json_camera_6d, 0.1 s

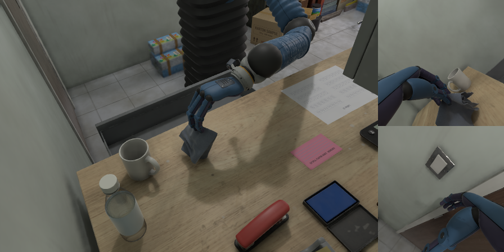R -586 -564 1008, 9 70 71, -87 40 -29, 116, tips 15 -27 139, 23 111 142, 6 111 142, -11 112 137. L 23 -5 714, -38 81 45, 79 3 61, 0, tips 14 -32 144, 23 -46 143, 6 -46 143, -10 -42 138. Camera 777, -9 -70 -71
{"right": {"position": [-0.586, -0.564, 1.008], "rotation": [0.484, 0.590, -0.646, -0.870, 0.401, -0.286], "gripper": 0.116, "thumb": [0.015, -0.027, 0.139], "index": [0.023, 0.111, 0.142], "middle": [0.006, 0.111, 0.142], "ring": [-0.011, 0.112, 0.137]}, "left": {"position": [0.023, -0.005, 0.714], "rotation": [-0.480, -0.589, 0.650, 0.789, 0.034, 0.614], "gripper": 0.000, "thumb": [0.014, -0.032, 0.144], "index": [0.023, -0.046, 0.143], "middle": [0.006, -0.046, 0.143], "ring": [-0.010, -0.042, 0.138]}}

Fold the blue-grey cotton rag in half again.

{"right": {"position": [-0.586, -0.565, 1.008], "rotation": [0.484, 0.589, -0.647, -0.870, 0.400, -0.287], "gripper": 0.116, "thumb": [0.015, -0.027, 0.139], "index": [0.023, 0.111, 0.142], "middle": [0.006, 0.111, 0.142], "ring": [-0.011, 0.111, 0.137]}, "left": {"position": [0.037, -0.005, 0.726], "rotation": [-0.480, -0.590, 0.649, 0.777, 0.059, 0.627], "gripper": 0.000, "thumb": [0.015, -0.045, 0.143], "index": [0.021, -0.037, 0.139], "middle": [0.006, -0.042, 0.140], "ring": [-0.010, -0.042, 0.138]}}
